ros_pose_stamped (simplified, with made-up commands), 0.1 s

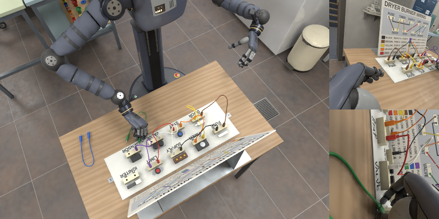R 492 -370 16, 54 -41 -74, 74 65 18, 5, tips 15 32 124, 15 62 126, 7 44 75, -10 40 66, -22 39 59. L 399 237 140, -16 -79 -59, -96 25 -9, 96, tips 15 12 123, 21 -106 124, 4 -106 125, -13 -107 122, -28 -104 102. Camera 941 -442 1131, -42 20 -89, 51 86 -4
right_pose: {position: {x: 0.4916, y: -0.3702, z: 0.0164}, orientation: {x: 0.414, y: 0.836, z: -0.067, w: 0.353}}
right_gripper: {position: 0.0055}
right_thumb: {thumb_x: 0.0149, thumb_y: 0.0323, thumb_z: 0.1242}
right_index: {index_x: 0.0153, index_y: 0.0617, index_z: 0.1257}
right_middle: {middle_x: 0.0067, middle_y: 0.0438, middle_z: 0.0747}
right_ring: {ring_x: -0.0096, ring_y: 0.0402, ring_z: 0.0658}
right_little: {little_x: -0.0215, little_y: 0.0391, little_z: 0.0594}
left_pose: {position: {x: 0.3991, y: 0.2368, z: 0.1405}, orientation: {x: 0.529, y: -0.717, z: 0.306, w: 0.334}}
left_gripper: {position: 0.0960}
left_thumb: {thumb_x: 0.0150, thumb_y: 0.0120, thumb_z: 0.1231}
left_index: {index_x: 0.0211, index_y: -0.1057, index_z: 0.1242}
left_middle: {middle_x: 0.0040, middle_y: -0.1062, middle_z: 0.1253}
left_ring: {ring_x: -0.0125, ring_y: -0.1069, ring_z: 0.1215}
left_little: {little_x: -0.0281, little_y: -0.1044, little_z: 0.1022}

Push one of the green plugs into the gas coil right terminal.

right_pose: {position: {x: 0.4914, y: -0.3700, z: 0.0156}, orientation: {x: 0.410, y: 0.829, z: -0.074, w: 0.373}}
right_gripper: {position: 0.0051}
right_thumb: {thumb_x: 0.0153, thumb_y: 0.0325, thumb_z: 0.1243}
right_index: {index_x: 0.0161, index_y: 0.0608, index_z: 0.1257}
right_middle: {middle_x: 0.0067, middle_y: 0.0439, middle_z: 0.0747}
right_ring: {ring_x: -0.0096, ring_y: 0.0402, ring_z: 0.0653}
right_little: {little_x: -0.0214, little_y: 0.0393, little_z: 0.0586}
left_pose: {position: {x: 0.3994, y: 0.2369, z: 0.1405}, orientation: {x: 0.529, y: -0.718, z: 0.307, w: 0.333}}
